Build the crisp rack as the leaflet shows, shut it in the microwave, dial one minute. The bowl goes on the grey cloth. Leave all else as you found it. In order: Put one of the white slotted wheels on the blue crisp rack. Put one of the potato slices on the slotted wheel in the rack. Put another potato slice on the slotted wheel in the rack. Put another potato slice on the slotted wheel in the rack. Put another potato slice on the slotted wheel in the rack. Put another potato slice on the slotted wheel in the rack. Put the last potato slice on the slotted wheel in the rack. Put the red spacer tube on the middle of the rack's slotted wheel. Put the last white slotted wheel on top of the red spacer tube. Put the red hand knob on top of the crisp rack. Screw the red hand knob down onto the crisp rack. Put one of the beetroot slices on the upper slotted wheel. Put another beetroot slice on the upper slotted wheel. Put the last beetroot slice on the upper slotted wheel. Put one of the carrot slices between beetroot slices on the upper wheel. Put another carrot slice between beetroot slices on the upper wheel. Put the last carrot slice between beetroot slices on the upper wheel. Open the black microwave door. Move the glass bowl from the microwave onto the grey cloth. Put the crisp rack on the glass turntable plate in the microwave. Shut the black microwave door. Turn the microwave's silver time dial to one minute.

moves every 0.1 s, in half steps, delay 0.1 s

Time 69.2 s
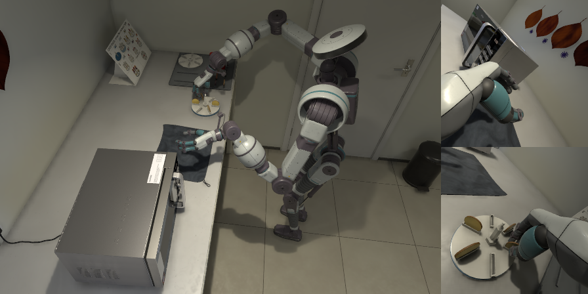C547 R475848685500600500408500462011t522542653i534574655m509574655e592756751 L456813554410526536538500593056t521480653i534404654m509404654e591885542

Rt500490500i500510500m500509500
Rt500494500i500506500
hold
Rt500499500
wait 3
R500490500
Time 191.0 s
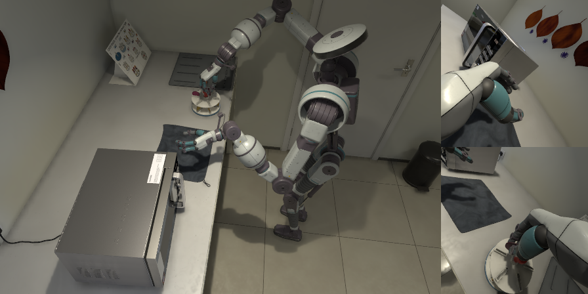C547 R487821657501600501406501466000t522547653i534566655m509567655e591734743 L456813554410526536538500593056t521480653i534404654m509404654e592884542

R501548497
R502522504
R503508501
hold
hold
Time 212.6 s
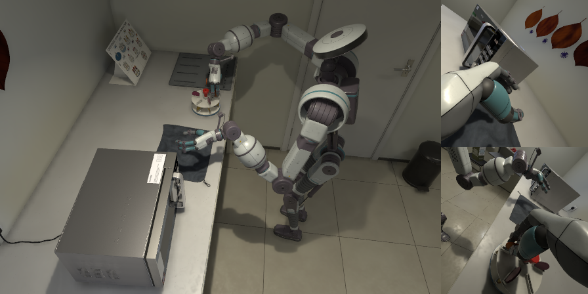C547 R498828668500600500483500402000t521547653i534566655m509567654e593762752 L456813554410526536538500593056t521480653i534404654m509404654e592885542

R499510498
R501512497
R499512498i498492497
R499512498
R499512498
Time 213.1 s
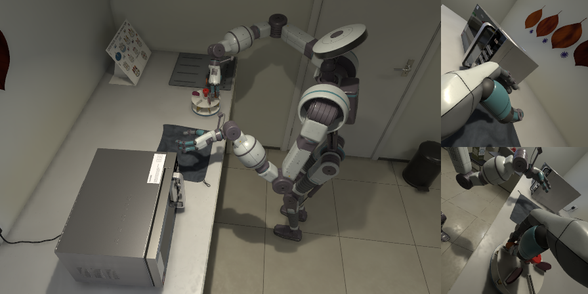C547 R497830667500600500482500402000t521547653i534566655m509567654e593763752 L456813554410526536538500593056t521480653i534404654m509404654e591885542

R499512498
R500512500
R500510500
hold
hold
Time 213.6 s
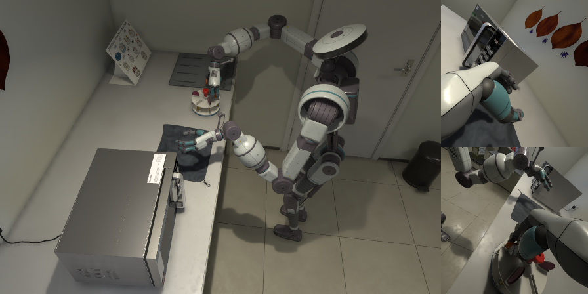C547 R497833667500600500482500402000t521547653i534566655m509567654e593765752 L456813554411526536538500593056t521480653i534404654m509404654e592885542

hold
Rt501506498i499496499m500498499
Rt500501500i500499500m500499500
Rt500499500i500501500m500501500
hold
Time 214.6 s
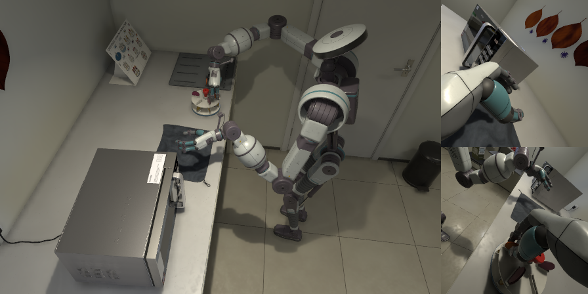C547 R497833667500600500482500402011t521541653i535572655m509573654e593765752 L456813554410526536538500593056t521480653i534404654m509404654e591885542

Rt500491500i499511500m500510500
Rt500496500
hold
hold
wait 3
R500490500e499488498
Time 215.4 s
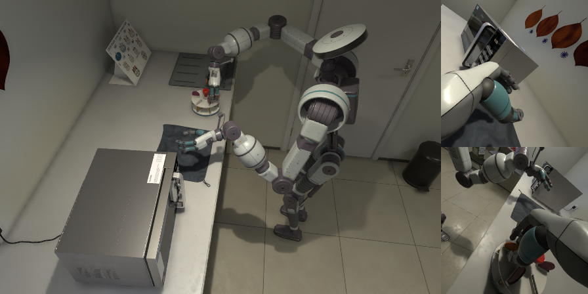C547 R497833667500600500482500402030t521533653i534583655m509583654e593765752 L456813554410526536538500593056t521480653i534404654m509404654e591885542

R500470500e502478499
R502450508500504500500e509472504
R503444523499512498500e520470512
R502454542500522500500
R501474558500530500500
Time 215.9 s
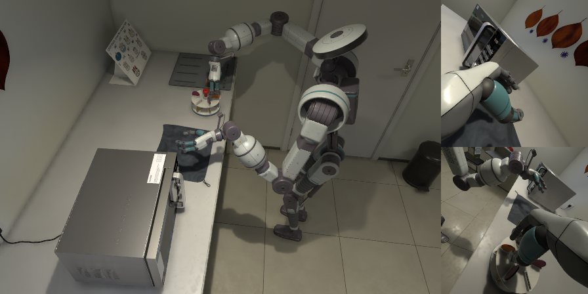C547 R497822671500600500475500403030t521533653i534583655m509583654e597758754 L456813554411526536538500593056t521480653i534404654m509404654e592885542

R502492569500536500500
R502500572500538500500e555486532
R501500574500538500500e553482528
R502502576500538500500e555486527
R503506578500540500500e554488526
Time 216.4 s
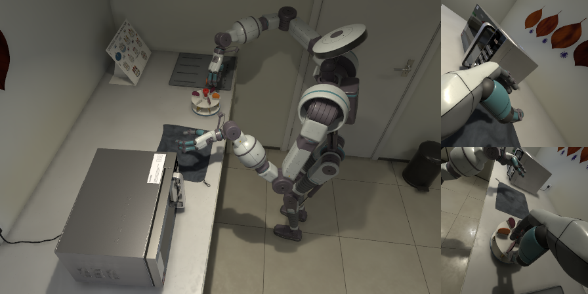C547 R498821688500600500447500415030t521533653i534583655m509583654e608755760 L456813554411526536538500593056t521480653i534404654m509404654e591885542

R503506580500540500500e553488524
R503508575500538500500e549488520
R502510569501538502500e542488516
R501508563501538502500e538482512
R501512563500538500500
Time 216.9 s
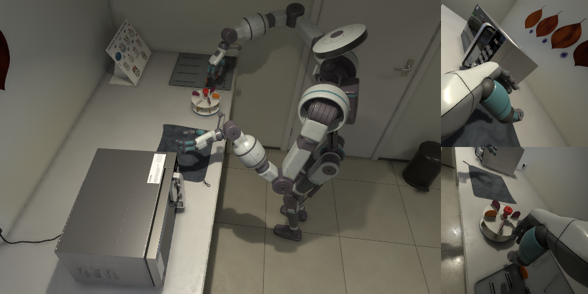C547 R499824709500600499419500442030t521533653i534583655m509583654e622751766 L456813554411526536538500593056t521480653i534404654m509404654e592885542

R501510565501538502500
R501514567503540501500
R502516569502540499500
R501514567500538500500e523488506
R502514569501538502500e521490505
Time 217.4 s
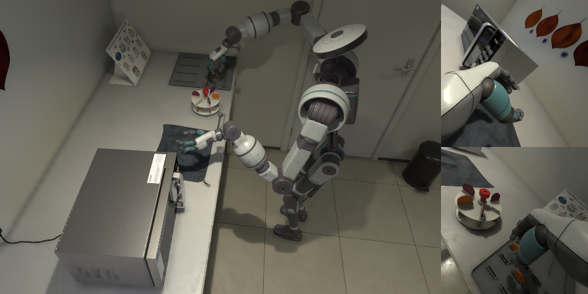C547 R499827726500600499404500473030t521533653i534583655m509583654e630749769 L456813554411526536538500593056t521480653i534404654m509404654e592885542

R503514571503538501500e521492505
R503516566503538501500e515494503
R500520561502538499500e507496501
R500532552502534499500e503504501
R501550545502524499500e501510502
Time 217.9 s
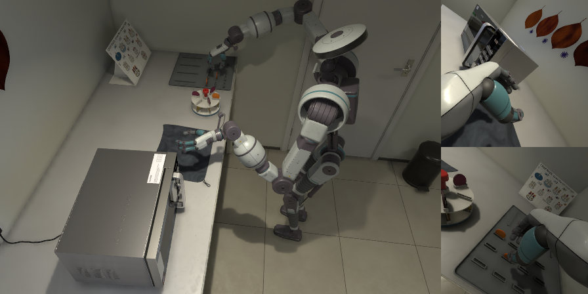C547 R499832743500600499400500506030t521533653i534583655m509583654e633748769 L456813554410526536538500593056t521480653i534404654m509404654e592884542

R502560533503514501500
R500552518
R498532505
R500516500500500500500
hold
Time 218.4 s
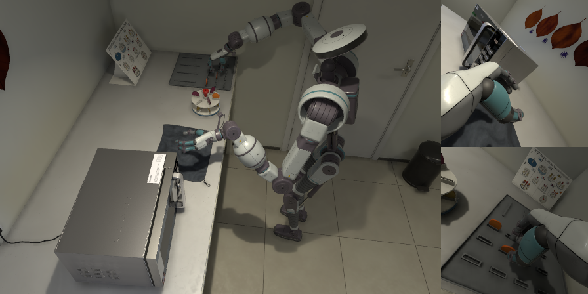C547 R499843747500600500401500513030t521533654i534583655m509583654e632752770 L456813554410526536538500593056t521480653i534404654m509404654e592885542

hold
hold
R502518499t500505500i500496500m500497500
R502532499t500507500i500494500m500495500
R502540499i500494500
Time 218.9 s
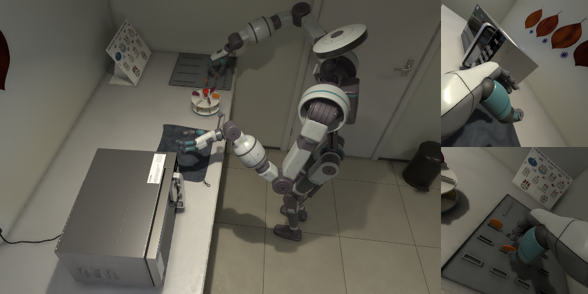C547 R500846747500600500401500513023t521537654i534580655m509581654e631754770 L456813554411526536538500593056t521480653i534404654m509404654e592885542

R500530500t500506500i500494500m500495500e493508499
R502520499t500505500i500494500m500495500
Rt500505500i500494500m500495500
Rt500505500i500494500m500495500
Rt500505500i500494500m500495500
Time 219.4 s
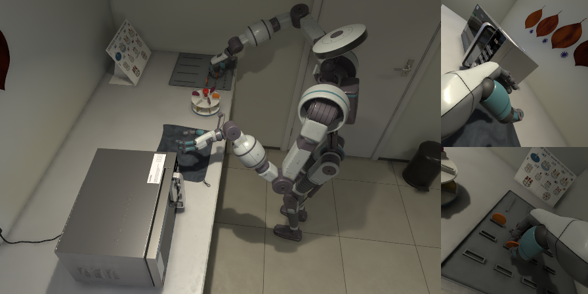C547 R500850747500600500401500513007t521544654i534571655m509573654e631755770 L456813554410526536538500593056t521480653i534404654m509404654e591885542

Rt500505500i500493500m500495500
Rt500506499m500495500
Rt500501499i500499499m500495500
Rt500504498i499495498m500499499
Rt501509497i499493497m500498498
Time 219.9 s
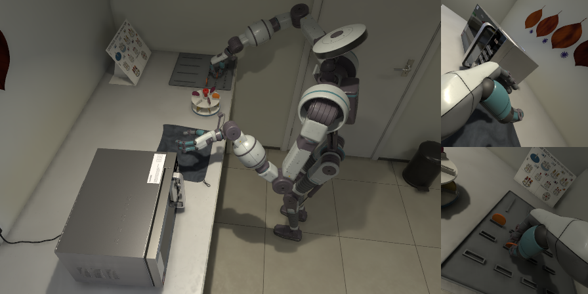C547 R500850747500600500401500513001t521546654i534568655m509568655e631755770 L456813554411526536538500593056t521480653i534404654m509404654e592885542

Rt501515496i498492498m499497498
Rm499496498
Ri498491497m499495498
hold
R501498502
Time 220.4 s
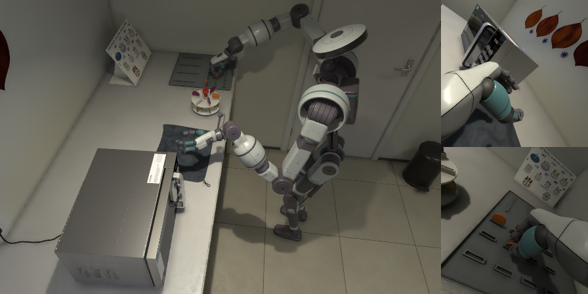C547 R500850747500600500401500513000t521548654i535567656m509569654e631755770 L456813554410526536538500593056t521480653i534404654m509404654e592885542

R501480502
R502456499
R498424492e512466498
R494408480500498500500e506458495
R482410453500490500500
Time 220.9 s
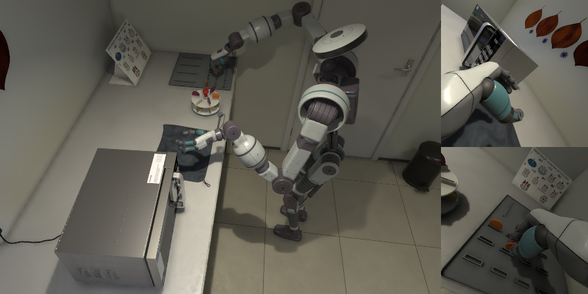C547 R499836745499600500401499512000t521548654i535566655m509569655e633749770 L456813554410526536538500593056t521480653i534404654m509404654e591884542

R472428425501482497500
R465440408501476497500e456472480
R462446402500476500500e451468476
R463454400500476500500e448476475
R464460397500476500500e442480472
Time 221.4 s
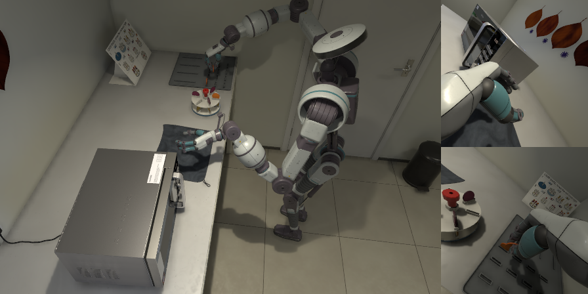C547 R492822726500600500400500495000t521548654i535566655m509569655e625743766 L456813554410526536538500593056t521480653i534404654m509404654e592885542

R461476396499476498500e436486468
R457486394498478501500e432492466
R456494390498478501500e430494462
R457502394498478501500e429500460
R466524409500480500500e436512464
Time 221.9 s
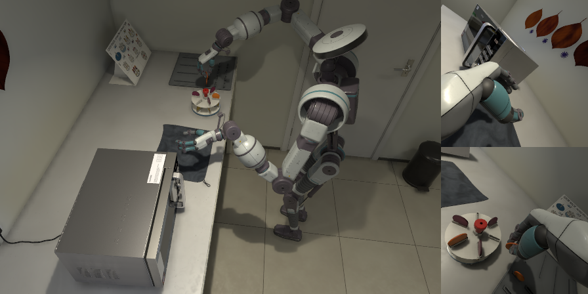C547 R481817698500600500403500475000t521548654i535566655m509569655e608740757 L456813554410526536538500593056t521480653i534404654m509404654e591885542

R474546433500484500500t503513496i497492497m500494497e448524473
R485552463e467524485
R495548487498498501500e485522497
R500522500e498510501
hold
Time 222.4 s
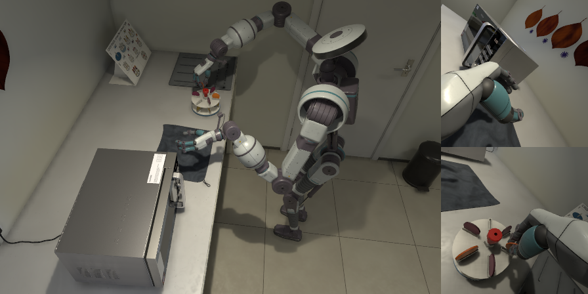C547 R477828686500600500406500466000t521548654i534566655m509569655e596744751 L456813554410526536538500593056t521480653i534404654m509404654e591885542

hold
hold
hold
hold
hold
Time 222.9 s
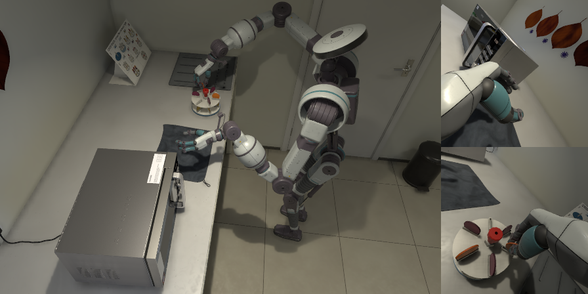C547 R477827685500600500406500466000t521548654i534566655m509569655e597744751 L456813554411526536538500593056t521480653i534404654m509404654e592885542

R499500503
hold
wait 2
R499502498
R499506498
R499510498
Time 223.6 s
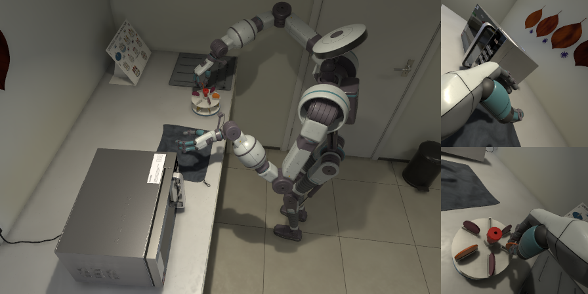C547 R477828686500600500406500466000t521548654i534566655m509569655e596745751 L456813554410526536538500593056t521480653i534404654m509404654e592885542

R499512498
R499512498
R499512498
R500512500
R500512500
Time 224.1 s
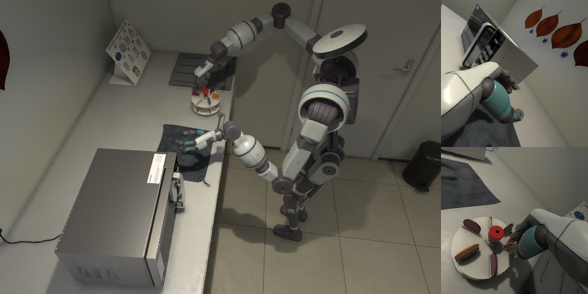C547 R476831685500600500406500466000t521548654i534566655m509569655e596746751 L456813554410526536538500593056t521480653i534404654m509404654e592885542

R502512499
hold
R500504500
hold
hold
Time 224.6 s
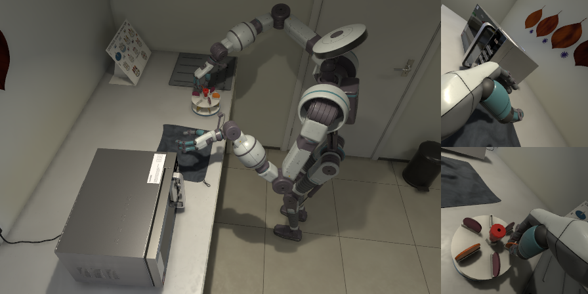C547 R476833685500600500406500466000t521548654i534567655m509569654e595747751 L456813554410526536538500593056t521480653i534404654m509404654e592885542

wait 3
R502502499
hold
hold
Rt502512496i499493497
Rt501506499i499496499m500497499
Rt500499500i499500500m500500501
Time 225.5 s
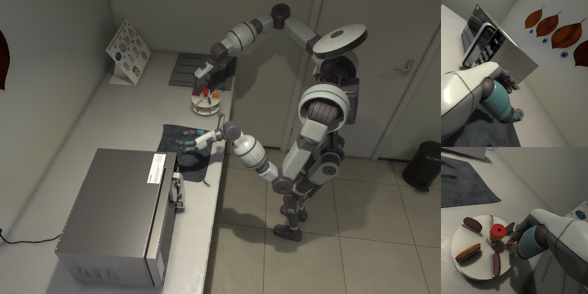C547 R477833685500600500406500466000t521548654i534567655m509569654e595747751 L456813554411526536538500593056t521480653i534404654m509404654e592885542

Ri499500500m500501500
Ri500501500
Rt500500499m500501500
Rt500499500i500502500m500502500
Rt500495500i500506500m500506500
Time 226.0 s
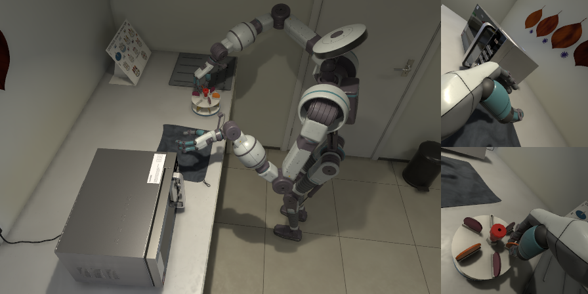C547 R477833685500600500406500466003t521546653i534569656m509570655e595747751 L456813554411526536538500593056t521480653i534404654m509404654e592885542

Rt501491500i500512500m500509500
Rt501490500i500512500m500511500
Rt500490500i500510499m500510500
Rt500494500i500505499m500506500
Rm500501500
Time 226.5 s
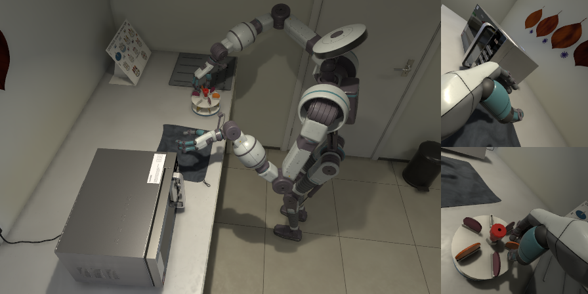C547 R477833685500600500406500466029t521534654i534583655m509584655e595747751 L456813554410526536538500593056t521480653i534404654m509404654e591885542

hold
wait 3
R500488500
R500470500e504482498
R500452513500504500500e513474502
R505448536500510500500e525472509
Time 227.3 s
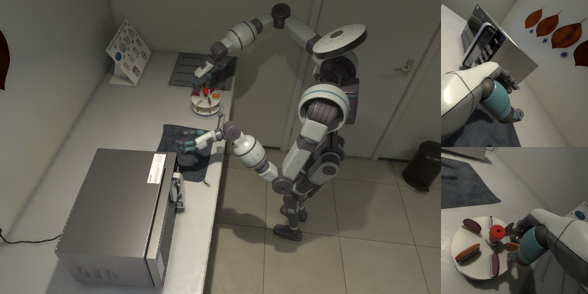C547 R477829685500600500406500466030t521533654i534583655m509583655e597744751 L456813554410526536538500593056t521480653i534404654m509404654e591885542

R509468565500520500500e535484520
R512498591500528500500e540492524
R513524606500532500500e542504528
R511524612500532500500e541506526
R512526609500534500500e536506522
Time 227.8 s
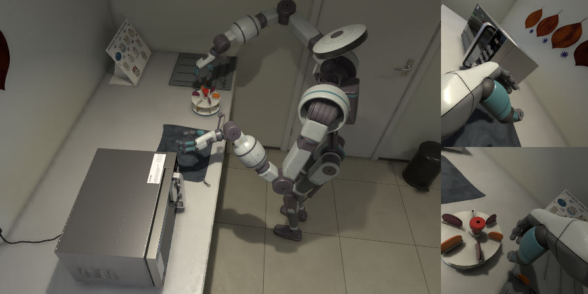C547 R479825703500600500401500484030t521533654i534583655m509583655e605742756 L456813554411526536538500593056t521480653i534404654m509404654e592885542

R512532604500536500500e531510520
R511542589502530499500e522516516
R509560568502520499500e508528511
R504562541503510501500e501526506
R501556520e495522503
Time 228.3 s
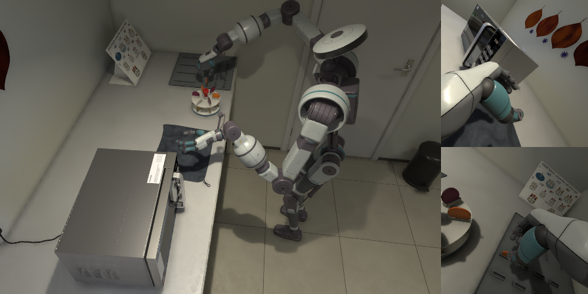C547 R482837728500600499401500512030t521533654i534583655m509583655e612748761 L456813554410526536538500593056t521480653i534404654m509404654e591885542

R500532504
hold
R502500499500500500500
hold
R500502500t500502500i500499500m500499500
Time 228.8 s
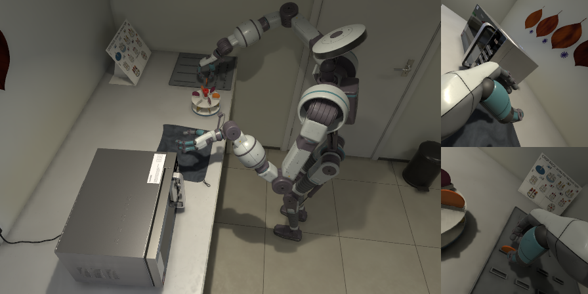C547 R482843730500600500401500512030t521533654i534583655m509583655e611749761 L456813554410526536538500593056t521480653i534404654m509404654e591885542

R500510500t500505500i500496500m500496500
R500524500t500506500i500495500m500495500
R500536500t500506500i500495500m500495500
R500536500t500505500i500495500m500495500
R502524499t500505500i500495500m500495500
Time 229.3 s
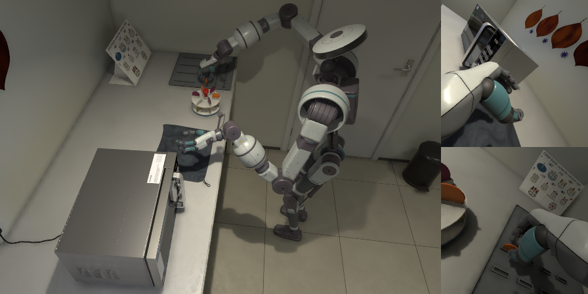C547 R482848730500600500401500512018t522539654i534578655m509578655e610753761 L456813554411526536538500593056t521480653i534404654m509404654e591885542

R502510499t500505500i500494500m500494500
Rt500505500i500494500m500494500
Rt500505500i500494500m500494500
Rt500505500i500494500m500494500
Rt500505500i500494500m500495500
